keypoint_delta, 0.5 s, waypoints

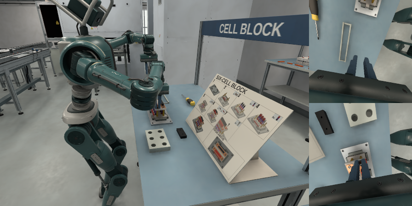R 13 388 805, 0 100 0, -99 0 -16, 8. L -39 283 1121, 0 100 0, -98 0 -18, 20. Base. Camera 484, 0 42 91, 100 1 0

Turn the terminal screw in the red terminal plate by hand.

R496500501485500482515500521 L500500500500501500500501500 B500500500
